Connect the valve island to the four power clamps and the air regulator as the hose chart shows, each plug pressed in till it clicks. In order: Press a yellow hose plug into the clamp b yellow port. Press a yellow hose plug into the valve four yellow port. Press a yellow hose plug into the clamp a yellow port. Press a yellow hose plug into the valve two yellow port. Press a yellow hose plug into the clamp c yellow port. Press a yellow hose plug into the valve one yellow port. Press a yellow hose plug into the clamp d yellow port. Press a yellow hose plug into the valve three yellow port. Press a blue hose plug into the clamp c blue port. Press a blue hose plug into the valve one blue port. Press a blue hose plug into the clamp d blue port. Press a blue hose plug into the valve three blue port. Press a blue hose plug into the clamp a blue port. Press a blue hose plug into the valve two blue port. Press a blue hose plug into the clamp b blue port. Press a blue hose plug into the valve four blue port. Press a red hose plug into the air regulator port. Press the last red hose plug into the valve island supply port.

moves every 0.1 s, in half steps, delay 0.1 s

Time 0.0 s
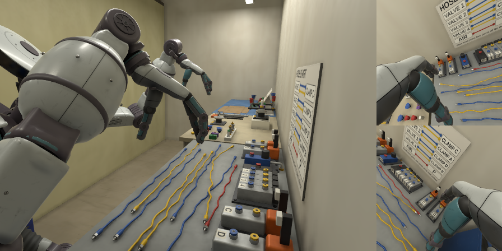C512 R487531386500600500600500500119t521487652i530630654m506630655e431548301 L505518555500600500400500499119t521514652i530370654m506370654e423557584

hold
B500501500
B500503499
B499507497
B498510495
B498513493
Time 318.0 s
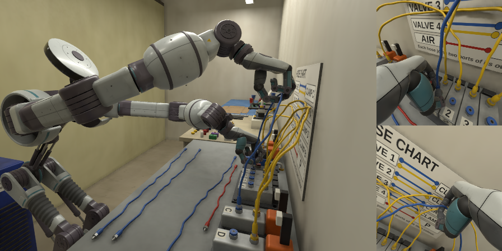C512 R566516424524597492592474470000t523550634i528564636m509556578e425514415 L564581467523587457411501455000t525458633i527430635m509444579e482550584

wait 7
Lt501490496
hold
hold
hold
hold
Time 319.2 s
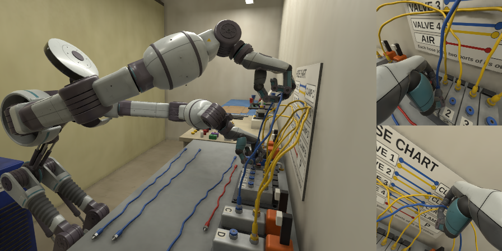C512 R566516424524597492592474469000t523550634i528564636m509556578e425514415 L564581467523587457411501455000t525458633i527430635m509444579e482550584

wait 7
L500506500t501488495i503512493
L500510500t501486494i503513492
L502516501t501485494i502514492
L502520501
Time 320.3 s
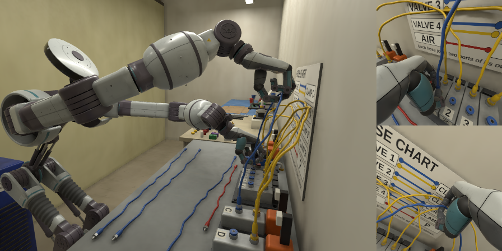C512 R566516424524597492592474469000t523550634i528564636m509556578e425514414 L564582467523587457411501455000t524458633i531431635m509444579e482551584

L504524501i499514492
L504528501
L502528501
L501524498
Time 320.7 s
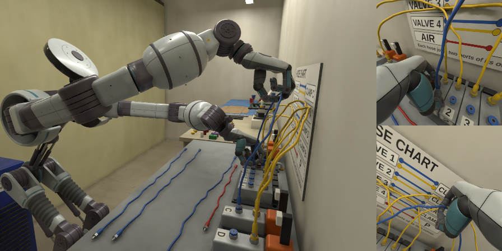C512 R566516425524597492592474470000t523550634i528564636m509556578e425514414 L564584467523587456411501455000t523458634i529431635m509444579e482552584

hold
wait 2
Lt504485493i501514493
Lt503485492
hold
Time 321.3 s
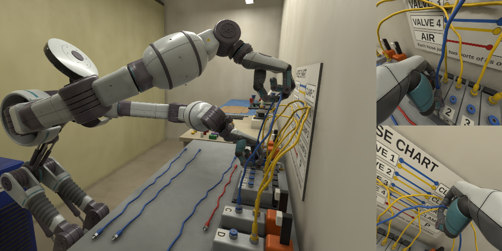C512 R566516425524597492592474470000t523550634i528564636m509556578e425514415 L564584467524587456411501455000t524458633i531431634m509444579e482552584

hold
L503512499
L503504499
L503498499
L501494498
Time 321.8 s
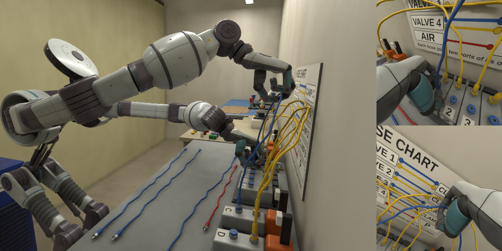C512 R566516424524597492592474469000t523550634i528564636m509556578e425514414 L564584467523587457411501455000t523458633i531432635m509444579e482552584

hold
L500494500
hold
hold
